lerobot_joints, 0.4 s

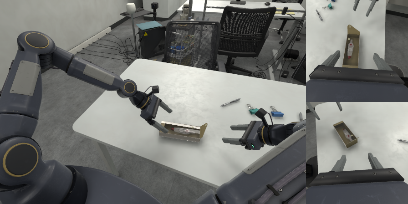R joints 31 50 -6 83 43 59 44, 518 -301 93, 24 72 -64, 95 -32 0, 70. L joints 20 62 37 103 -23 14 118, 481 -40 114, 13 -72 -68, -99 -17 0, 105. Torso joints 530. Camera 46 -187 659, 65 32 -69, 39 -92 -5
{"right_j1.pos": 30.9, "right_j2.pos": 50.4, "right_j3.pos": -5.8, "right_j4.pos": 82.9, "right_j5.pos": 42.7, "right_j6.pos": 59.2, "right_j7.pos": 44.3, "right_grip.pos": 63, "left_j1.pos": 19.9, "left_j2.pos": 61.7, "left_j3.pos": 37.1, "left_j4.pos": 103.3, "left_j5.pos": -22.7, "left_j6.pos": 14.5, "left_j7.pos": 117.8, "left_grip.pos": 96, "t1.pos": 529.8}

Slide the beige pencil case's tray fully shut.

{"right_j1.pos": 30.8, "right_j2.pos": 50.5, "right_j3.pos": -5.8, "right_j4.pos": 82.9, "right_j5.pos": 42.7, "right_j6.pos": 59.2, "right_j7.pos": 44.4, "right_grip.pos": 63, "left_j1.pos": 22.7, "left_j2.pos": 58.0, "left_j3.pos": 38.8, "left_j4.pos": 107.4, "left_j5.pos": -21.8, "left_j6.pos": 15.0, "left_j7.pos": 117.3, "left_grip.pos": 96, "t1.pos": 529.8}
